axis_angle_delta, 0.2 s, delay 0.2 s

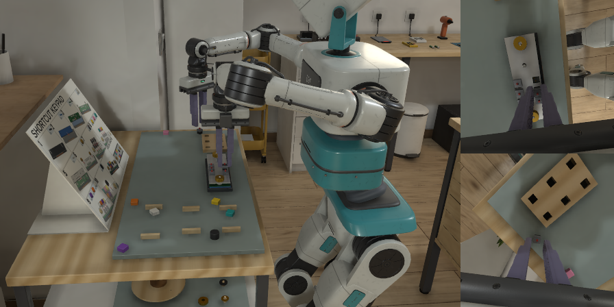R 435 -370 57, 0 0 -100, 76 64 0, 24. L 369 -19 67, 0 0 -100, -100 0 0, 15. Base. Camera 460 1183 653, -8 -90 -42, -100 8 1

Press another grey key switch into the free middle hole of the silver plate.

right position: 0.0 0.0 0.0
left position: 0.0 -0.1 -0.3; gripper: 0.9
